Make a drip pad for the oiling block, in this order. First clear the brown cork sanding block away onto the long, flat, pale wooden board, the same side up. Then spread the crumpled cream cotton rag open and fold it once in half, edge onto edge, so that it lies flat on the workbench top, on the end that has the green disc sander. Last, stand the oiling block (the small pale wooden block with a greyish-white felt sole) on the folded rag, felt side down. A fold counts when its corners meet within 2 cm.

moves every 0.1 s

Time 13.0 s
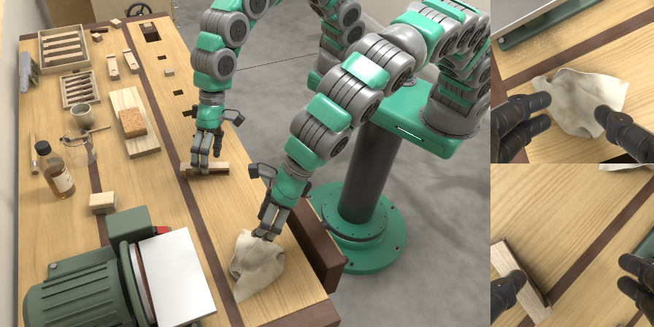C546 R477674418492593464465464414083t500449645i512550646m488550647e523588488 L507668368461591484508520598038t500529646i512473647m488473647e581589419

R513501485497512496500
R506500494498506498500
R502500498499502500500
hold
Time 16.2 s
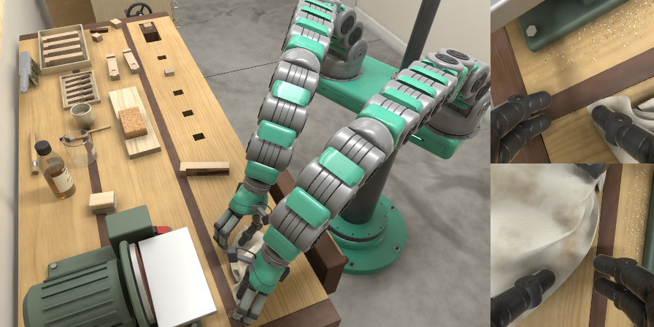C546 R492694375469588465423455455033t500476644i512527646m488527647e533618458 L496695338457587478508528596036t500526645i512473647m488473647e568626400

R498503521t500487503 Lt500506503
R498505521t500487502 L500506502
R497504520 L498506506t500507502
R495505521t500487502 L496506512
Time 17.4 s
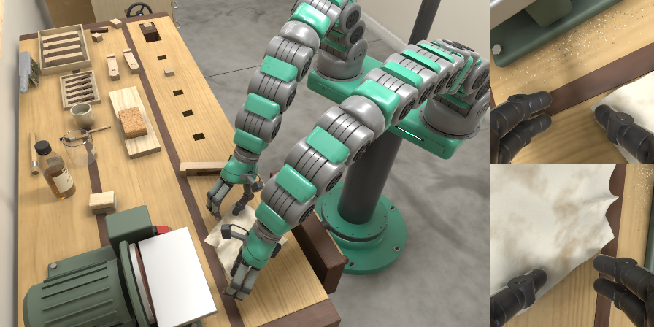C546 R487693395469588465423455455044t500466647i512527646m488527647e538604469 L492694350457587477508529595041t500532647i512473647m488473647e567617408

R500479501502498499500t500495501 L503478509500506498500
R500475499504495496500t500506499 L510472515501512496500t500496499
R499474498506493493500t500510498 L516473522501519493500t500490498
R498474498507491491500t500510498e468500503 L521474528502524491500t500489498
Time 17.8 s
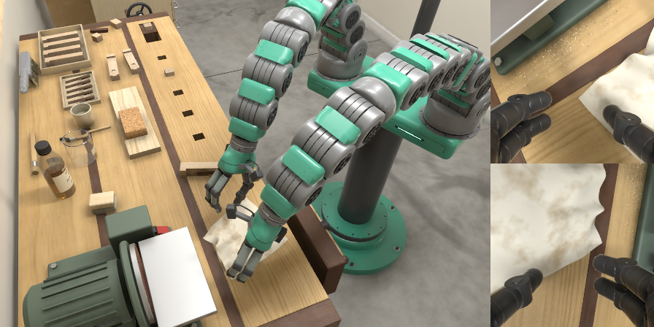C546 R487684395476592468424461448044t500466647i512527646m488527647e534600470 L496684356459589483524528593045t500535647i512473647m488473647e571608410

R499474498508489491500 L523474531502527490500
R499476499508488490500e464509496 L524473531503527490500
R498478499507490491500e467513491 L522476529503525490500
R497484499506493493500e473517491 L517483522502520492500
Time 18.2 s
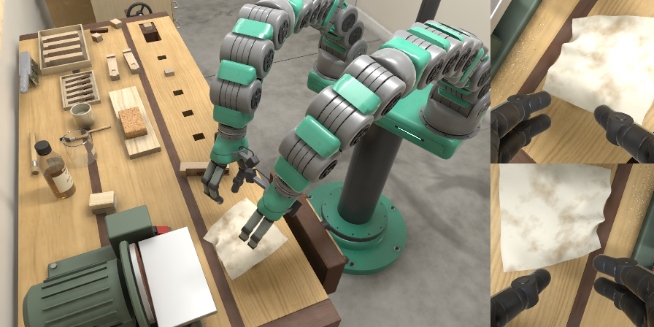C546 R487673395491597476429477434038t500472645i512527646m488527647e520602469 L506674369467594498559522578038t500529645i512473647m488473647e575598412

R497490501504495495500 L510489514502513494500
L505495506502507497500
L501498502
hold
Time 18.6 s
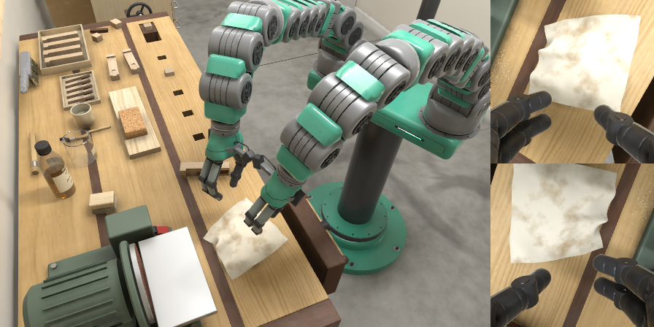C546 R487671395496598479431482430038t500472645i512527646m488527647e516606467 L509671373472596503569518570038t500529645i512473647m488473647e576597412

hold
R498502499499504500500 L498503499
R496505497497508500500 L496506497500500501500
R493509494495515500500 L494510494499500502500
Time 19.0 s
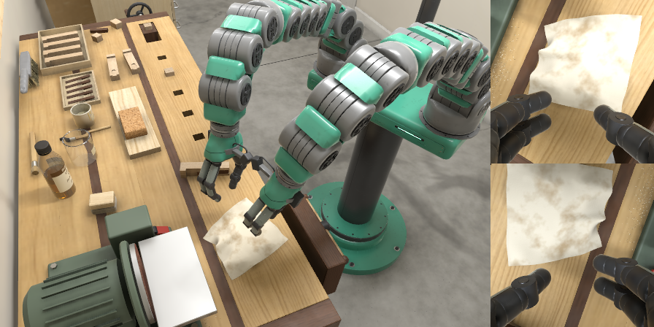C546 R486672395495597478427481434038t500472645i512527646m488527647e516606467 L508672373471596504569518570038t500529645i512473647m488473647e575598412

R490511491493521501500 L492512492498500503500
R489515491492525502500 L491515490498500503500
R488516490491527502500 L490515489499500503500
R487516490491528502500 L489515488498500504500
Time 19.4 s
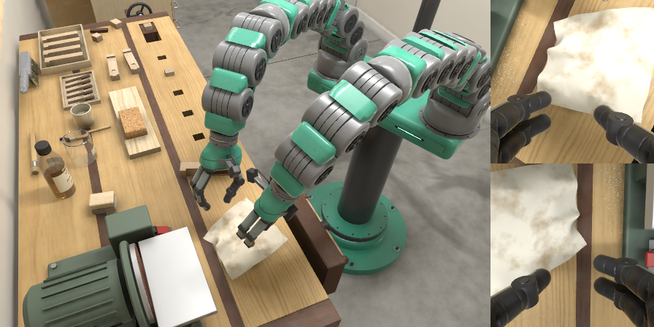C546 R481678390485594471410475464038t500472645i512527646m488527647e520604467 L504677369468595502569521569038t500529645i512473647m488473647e573604409

R487516490490528502500 L489516489498500504500
R488515489490528502500 L489516489498500504500
R488515490491527502500 L490517490499500504500
R489517491492523502500 L491517491498500503500
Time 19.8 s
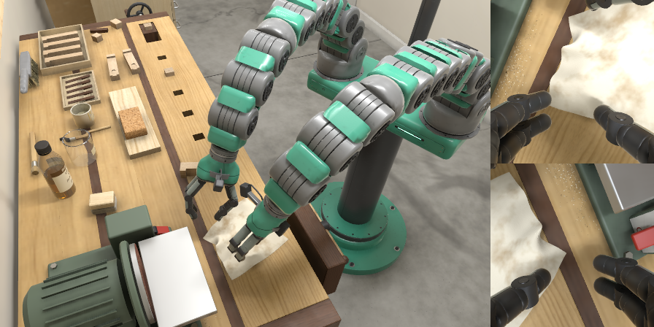C546 R475684386472590467404471504038t500472645i512527646m488527647e524608463 L499684364463593501568526569038t500529645i512473647m488473647e571610406

R492518492493518502500 L493517492498500503500
R495518495495511501500 L496517495
R498519498498506501500 L499519498
R498518500 L500518500
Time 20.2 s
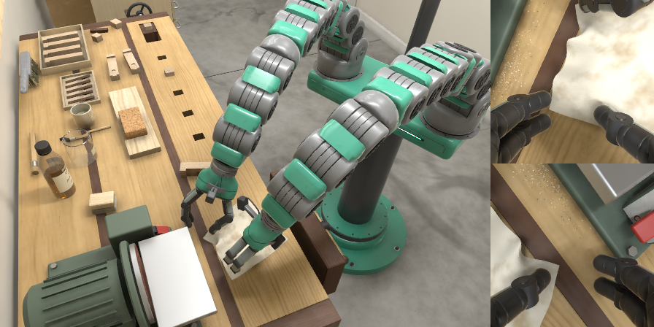C546 R473692384464588467407471524038t500472645i512527646m488527647e526613461 L497692362461592499567529568038t500529645i512473647m488473647e570615405

R499515500 L500515500
R497510502 L500509500
R496505504 L500506500
R491505507
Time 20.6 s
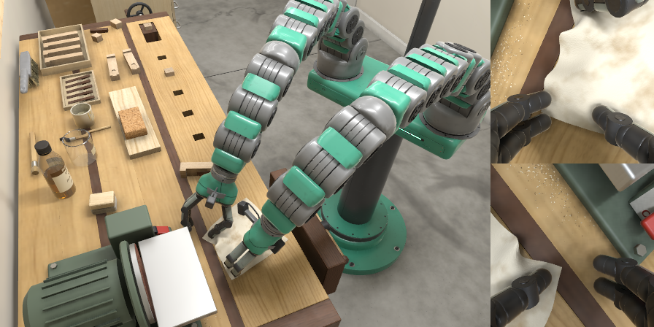C546 R472695384464587467407471524037t500473645i512527646m488527647e525615460 L497695362461592500567529568036t500527645i512473647m488473647e570616404

R487505509t500499501
R486505510 Lt500502502
R489503509 L499503499t500503502
R493498506 L499498499
